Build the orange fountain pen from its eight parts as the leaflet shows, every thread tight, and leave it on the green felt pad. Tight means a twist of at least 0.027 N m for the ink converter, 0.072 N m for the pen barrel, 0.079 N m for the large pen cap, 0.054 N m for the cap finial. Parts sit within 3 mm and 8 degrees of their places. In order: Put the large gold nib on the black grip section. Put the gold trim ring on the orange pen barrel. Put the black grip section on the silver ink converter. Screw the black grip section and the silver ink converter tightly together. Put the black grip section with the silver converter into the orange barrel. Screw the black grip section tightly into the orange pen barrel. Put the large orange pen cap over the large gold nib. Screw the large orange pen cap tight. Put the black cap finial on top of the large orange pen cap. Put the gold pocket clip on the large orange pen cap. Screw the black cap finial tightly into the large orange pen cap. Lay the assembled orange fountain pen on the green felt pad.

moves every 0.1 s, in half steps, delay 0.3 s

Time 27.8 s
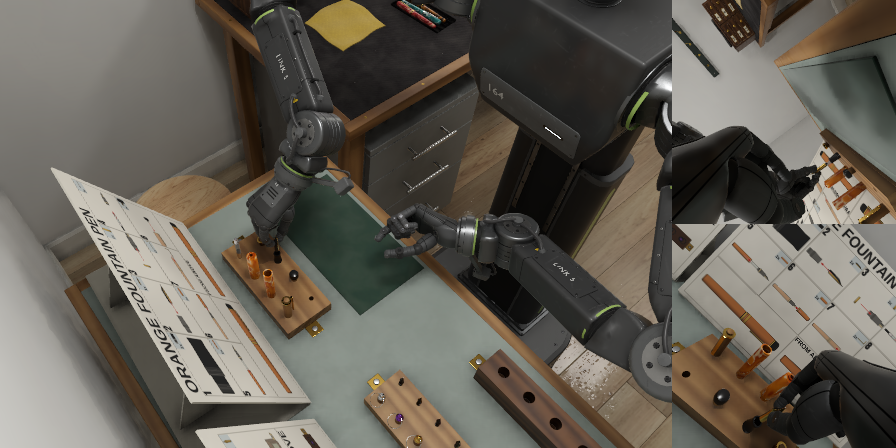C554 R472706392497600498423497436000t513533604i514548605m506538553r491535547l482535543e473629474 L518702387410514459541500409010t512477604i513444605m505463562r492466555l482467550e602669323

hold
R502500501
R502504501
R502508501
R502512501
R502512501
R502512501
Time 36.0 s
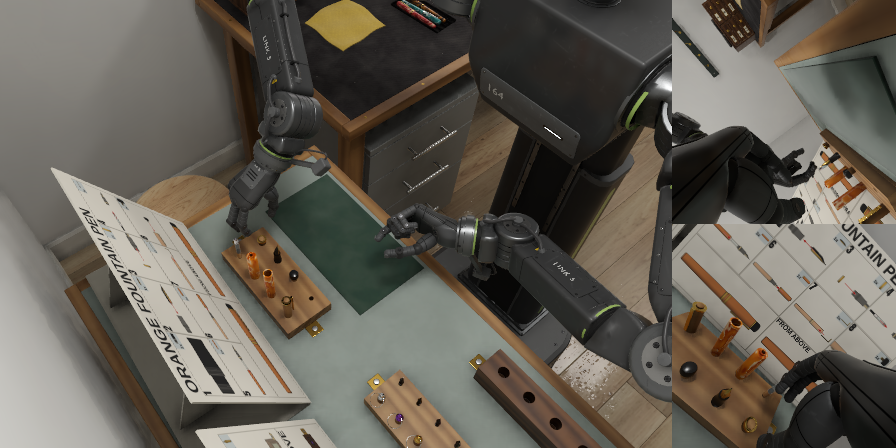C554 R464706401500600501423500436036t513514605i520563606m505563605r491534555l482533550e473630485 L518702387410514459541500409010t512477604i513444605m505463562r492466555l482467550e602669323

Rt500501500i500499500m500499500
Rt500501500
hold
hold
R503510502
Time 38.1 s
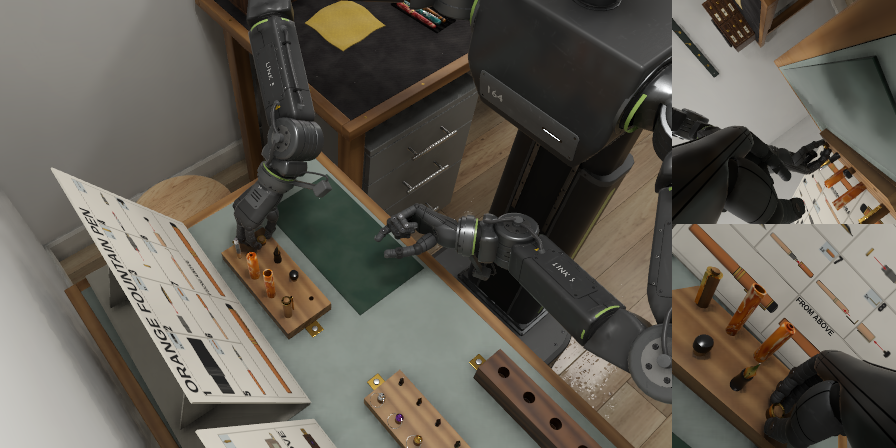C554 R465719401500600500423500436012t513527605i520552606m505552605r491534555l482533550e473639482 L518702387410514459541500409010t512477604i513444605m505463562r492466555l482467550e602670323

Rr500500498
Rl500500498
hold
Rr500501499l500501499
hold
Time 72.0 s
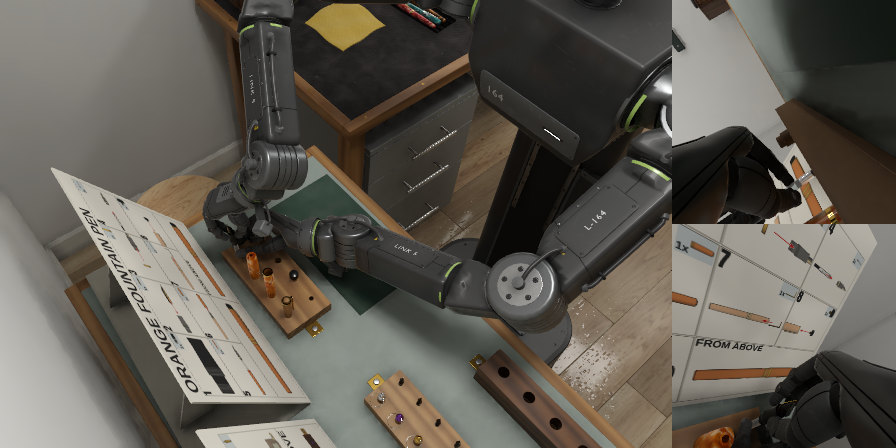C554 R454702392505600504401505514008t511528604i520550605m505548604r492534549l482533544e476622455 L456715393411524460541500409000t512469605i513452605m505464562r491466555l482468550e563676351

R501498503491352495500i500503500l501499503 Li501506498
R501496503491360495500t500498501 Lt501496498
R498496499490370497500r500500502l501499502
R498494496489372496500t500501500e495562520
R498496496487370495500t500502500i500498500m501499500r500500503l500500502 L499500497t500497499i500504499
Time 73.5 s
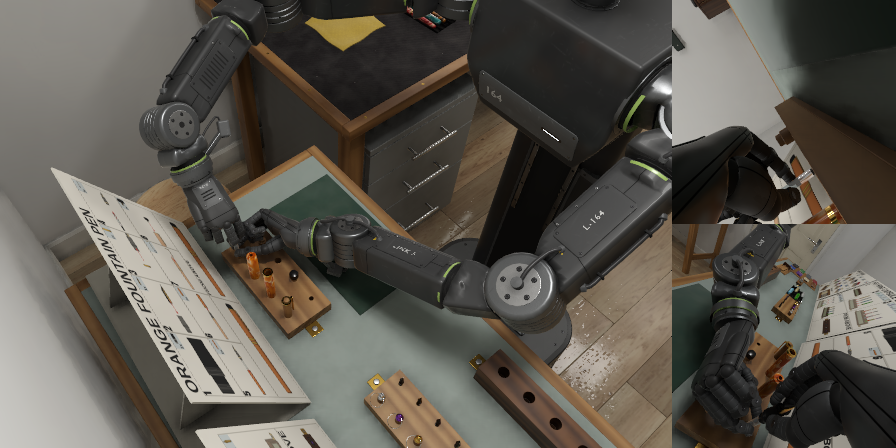C554 R454702393504600504556501417007t513530604i520550605m505549604r492534554l482533549e472644472 L456715393412524460541500409000t513467604i515452605m505464558r491466552l483468547e562676351

R505496499503630506500t501508497i499495498m500497499r500500498l500500498e505426528 Lt502489496i499513495m500500498r500499498
R506498497501628505500t501509497r500500498l500500498e504444509 Lm500499498r500499498
R506498497501626505500i498494498m500497499r500500498 Lt502490496i500512495l500499499
R505498496501632505500r500500498l500500498 L499498497t503491497i502511496r500499499
R502496497502638508500l500501499 Lt503492497i502510496r500499499
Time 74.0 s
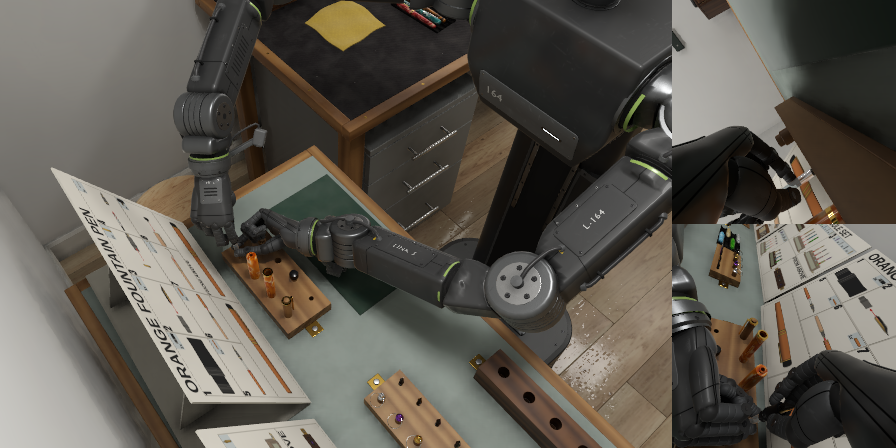C554 R454702393504600507494507400005t513531604i520549605m505548604r492533551l483533546e473635481 L456715393411524460541500409000t513468604i516452606m505464554r492466549l482467544e562676351

R501496498504646509500e499492421 Lt503491497i502511496l500499500
R499496497506648510500m500496498r499501499l500501499e504484396 Lt503489496i502512495
R501498498507648508500e515460368 Lt502487495i502514494
R501498498508640509500t501506498i499496499m500498499e528444357 Lt502486495i502515493
R501496498507604508500t500502499i500499500m500499500r501500500e531448382 Lt502485494i503516493
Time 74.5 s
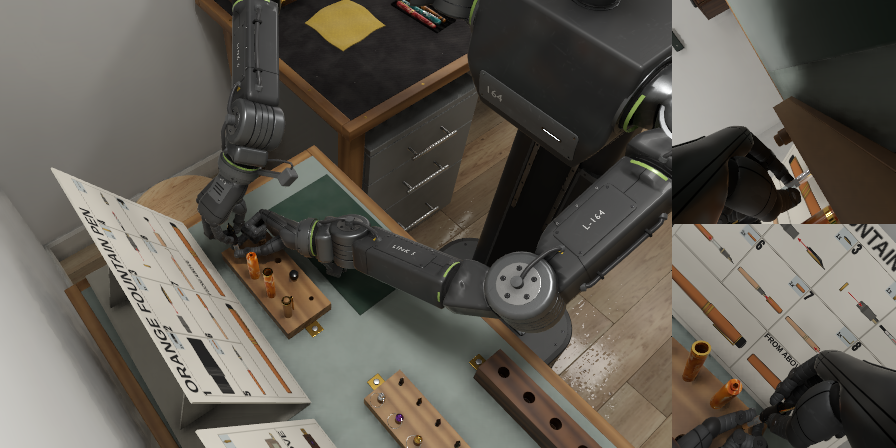C554 R455702393507600505419508442005t512531603i520549605m505548604r492533549l482534544e473630476 L456715393411524460541500409000t513468604i514453605m506463553r492464547l482466543e562676351

R501494498505554507500t501500500i500501500m500501501r501499501l500500501 Lt502484494i503517492
R500496500501482503500t501500500i500503500m500502500e507474495 L501498498t503483493i504519491
R502498501499420497500t501500500m500503500e489498560 L500498500
R503498502496378495500t501499500i500504500m500503500e476532611 L500500500
R503498502494358494500t501498499i500504500m500504500
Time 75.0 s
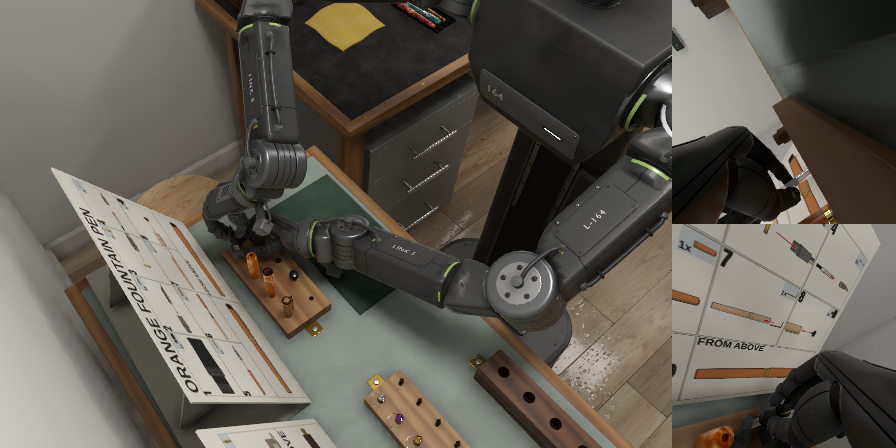C554 R454702392506600503402505518007t511529604i520548605m505547604r492534548l482534543e476622455 L455715393411524460541500409000t513467604i514453605m506463553r492464547l482465543e562676352

R502498504492352493500t501498499 Lt502485494i503517492
R502496504491352495500
R503496502491358495500 L503500499
R500496500490368497500e497540546 L501500498
R497496498489374496500e495566529
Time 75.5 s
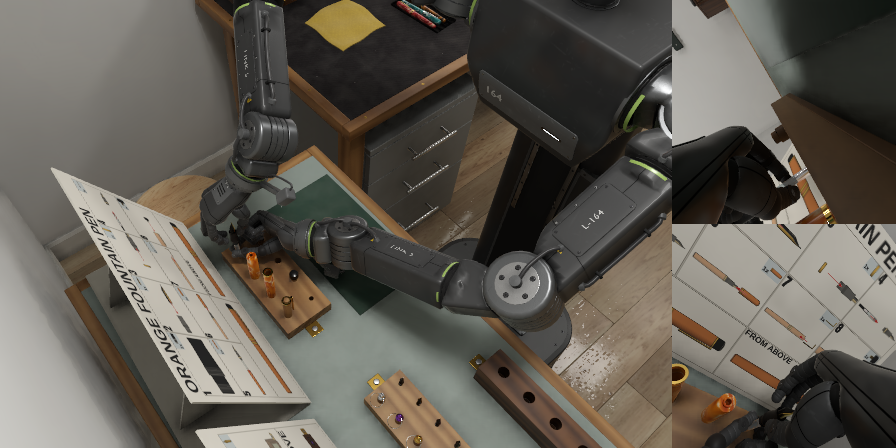C554 R455702392506600506414508450015t512525604i519554605m505552604r493533549l482534544e473625471 L455715393412524460541500409000t514465603i514455604m506463553r492464547l482465543e562676351

R495496497490374494500
R498496499488368493500m500501500r500500501 L503500499t502489495i501512494
R501494498489360491500t500500501i500501500m500502501r499500503l500499503 L503500499
R505494499487370490500t500499501m500502501 L501500498i501511495
R508494498489408491500m500502501r499501504
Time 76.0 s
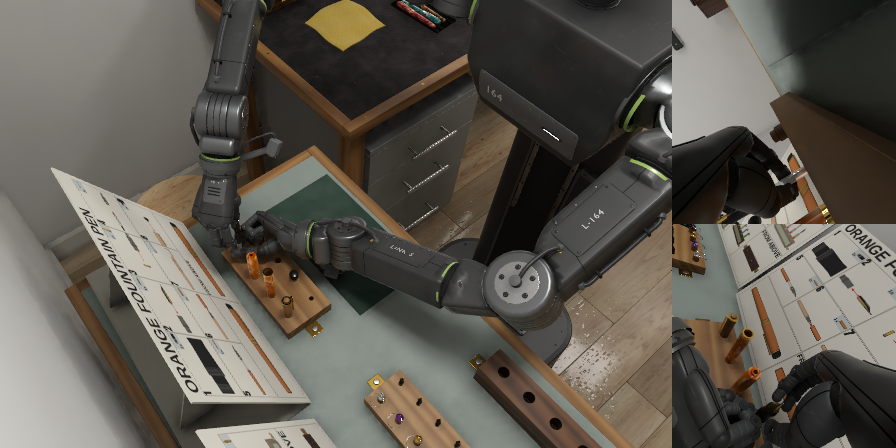C554 R454702393504600507485508401016t513525603i519554605m505553604r493533549l482534544e473633481 L454715392412524460541500409000t514463603i516458603m506463553r492464547l482465543e562677352

Rr500501503l500500501 Li502511495
R505498499497480498500t500499500r500501503l500500501 Lt502490496
R504498500r500500502l500500501 L502498501t501490495i501510495
Rl500500501 Lt501494498i501506498
Rl500500501 Lt500499500i500501500
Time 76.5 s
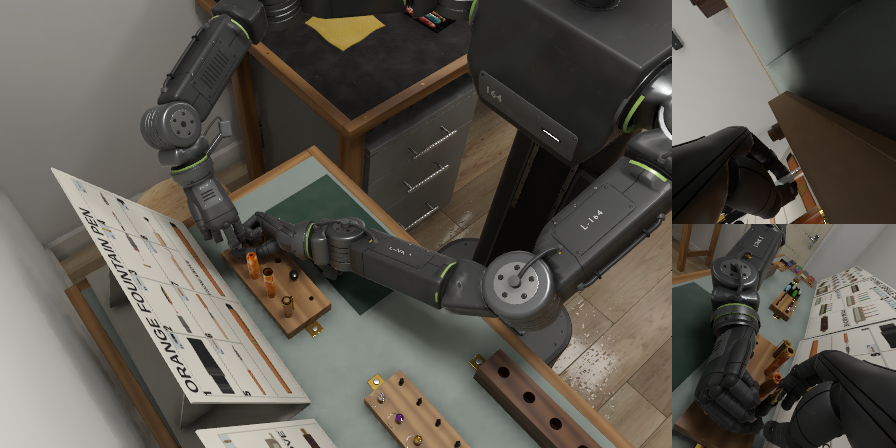C554 R454702392504600504556501417019t513524604i519555605m505555605r492534553l482533547e472644472 L454716392412524460541500409000t514462602i515459603m506463553r492464547l482465543e562677352

Rl500500501 L501498498t500503501i499498501m500500503r500500501l501501502
Rl500500501 Lt500503501i499498501m500501504r500500503l500502502
Lt500508501i499492501m500500503r500501503l501502503
Rl501500501 Lt500508501i499492501m500502504l500501504
Lt500507501m500502504r500502503
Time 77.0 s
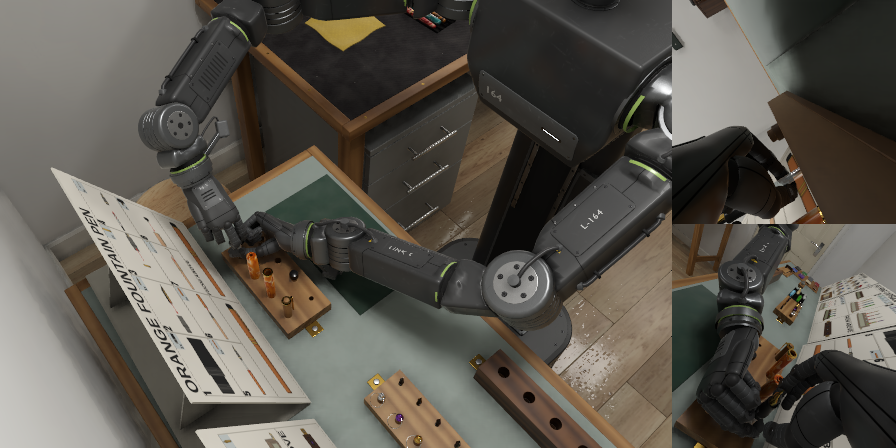C554 R454702392504600504558501419020t512523604i519555605m505555605r492534555l482533549e472644471 L454716392411524460541500409000t512464603i514457604m506463553r492464548l482465543e562677352

Lt500504501i499496501r500501503
Lm500500502r500502503l500500502
Lr500500502
Lt500501500m500499501r500500502
Lm500499501l500500501
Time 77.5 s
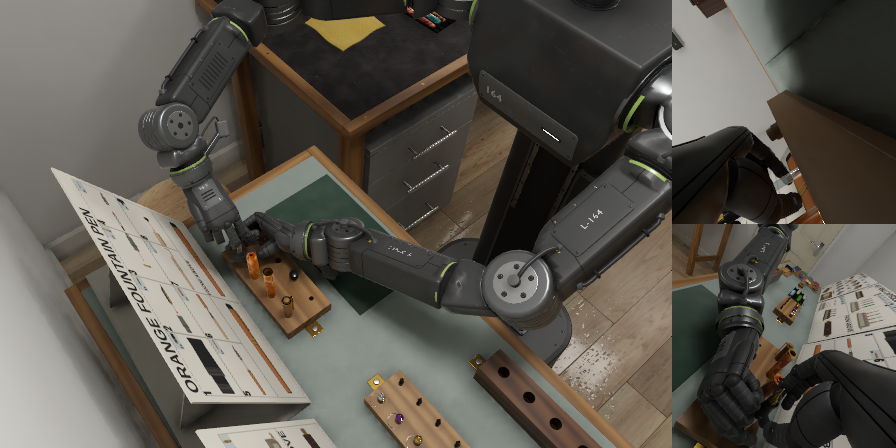C554 R454702392504600504558501419020t512523604i519555605m505555605r492534555l482533550e472644471 L454716392411524460541500409003t512472604i513449605m506465560r492466552l482467548e562677352

L510496503
L523492508m500499501
L537486516
L545484519498500499500
L540486518t501495500i501505500
hold
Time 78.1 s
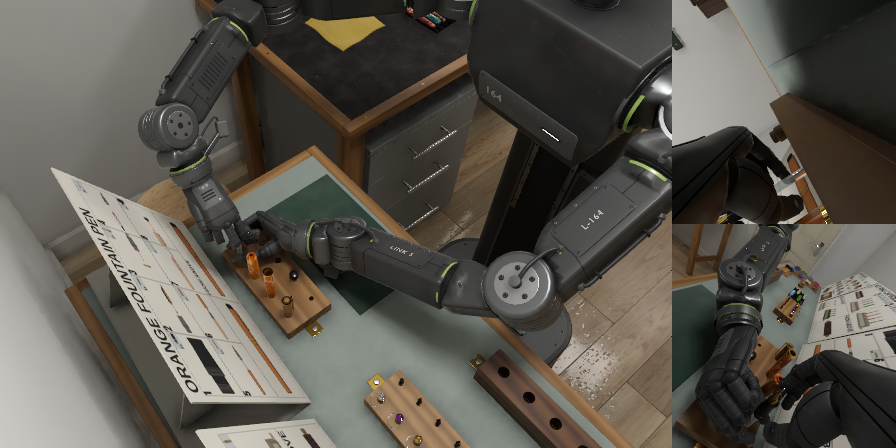C554 R454702392504600504558501419020t512523604i519555605m505555605r492534555l482533550e472644471 L455715393412524460541500409006t512474604i513448606m506464562r492466555l482467550e562677352

Lt500495500
Lt500493498i501508497
Lt500499500i500501500
hold
hold
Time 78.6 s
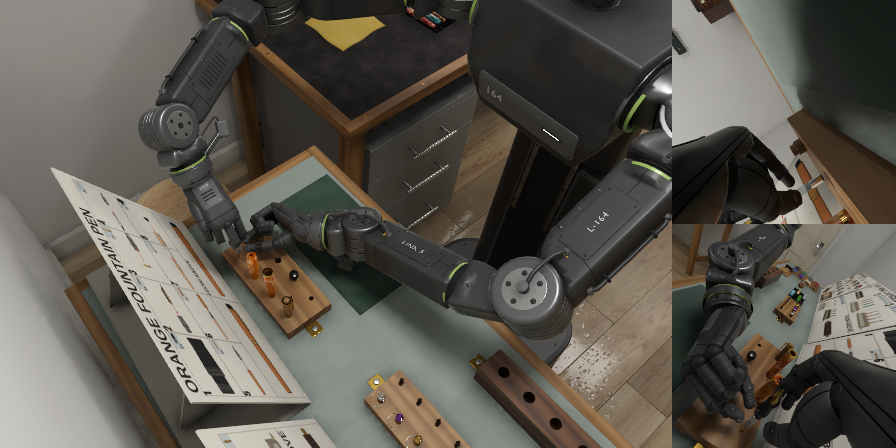C554 R454702392504600504558501419020t512523604i519555605m505555605r492534555l482533550e472644471 L461714395412524460541499409000t513469604i514452606m506463562r492466555l482467550e564675348

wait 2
Rt500499500i500501500m500501500 L499498497
L495500497
L495500497
L497500498
R502500501 L497500498
L498500496
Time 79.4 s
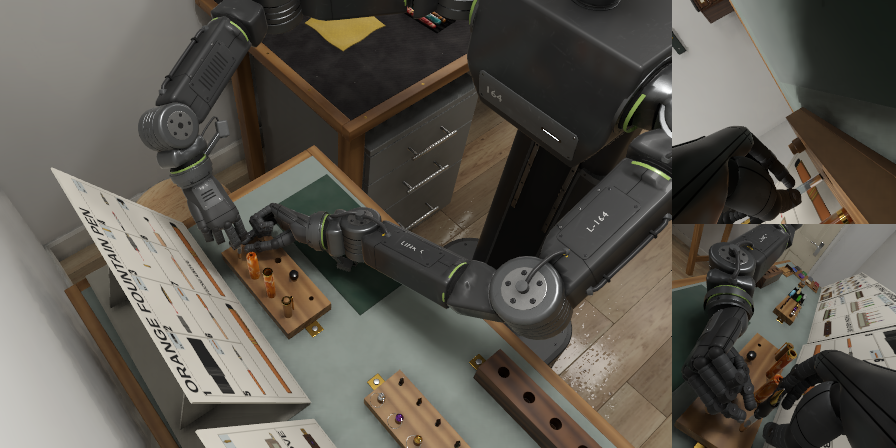C554 R454702392504600504558501419021t512522604i520556605m505556605r492534555l482533550e472644471 L460714395412524460541499409000t513469604i514453606m506463562r492466555l482467550e564675348

R502500501498500499500 L496500495
L495500497
R503500502 L495500497
R503500502498500499500 L495500497
hold
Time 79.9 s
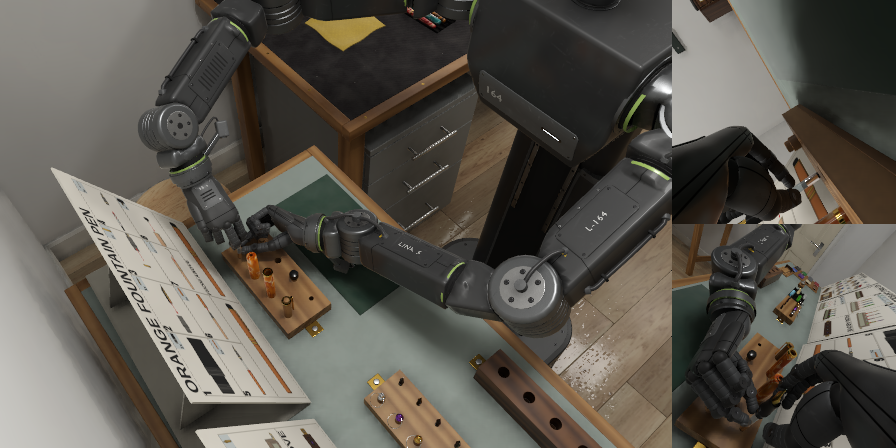C554 R454702393505600504558500419022t512522604i520556605m505556605r492534555l482533550e472644471 L459714394412524460541499409000t513469604i514453606m506463562r492466555l482467550e563675349

R502498501
hold
hold
Li500500499
hold
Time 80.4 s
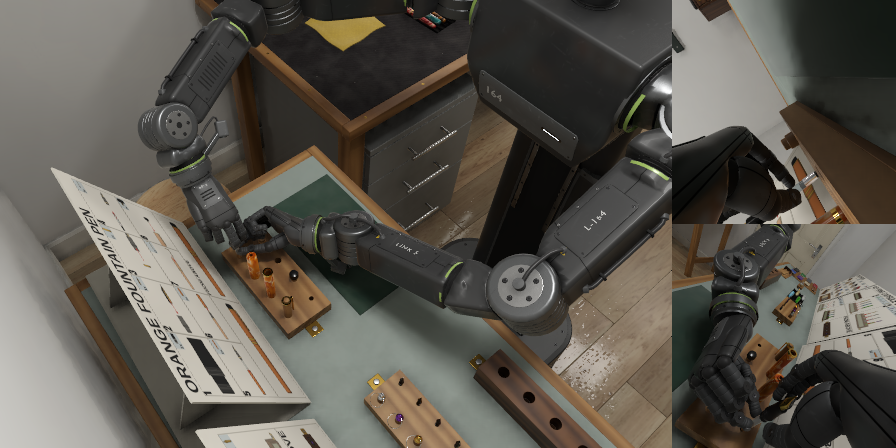C554 R454702393505600503558499419022t512522604i520556605m505556605r492534555l482533550e472645472 L458714394412524460541499409000t513469604i514453606m506463562r492466555l482467550e563676350

hold
L501498498
Lt500498500
L499498497t501493498i501506498m500500499r500500499l500500499
Lt500492498m500500498r500500498l500500498
Li501507498m500500497
